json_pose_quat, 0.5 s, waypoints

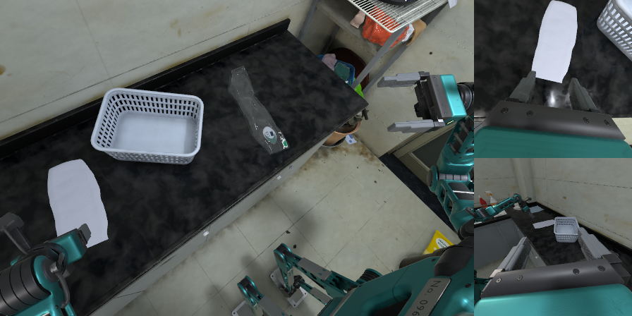R 373 -259 400, 58 79 -19, 81 -56 17, 94. L 596 419 140, 46 -7 -89, -15 -99 0, 66. Camera 356 242 756, 26 -38 -89, -62 -77 15
{"right": {"position": [0.373, -0.259, 0.400], "rotation": [0.236, -0.657, -0.405, -0.590], "gripper": 0.094}, "left": {"position": [0.596, 0.419, 0.140], "rotation": [0.019, 0.968, -0.071, 0.239], "gripper": 0.066}}

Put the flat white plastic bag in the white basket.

{"left": {"position": [0.654, 0.417, 0.031], "rotation": [0.023, 0.966, -0.084, 0.244]}}
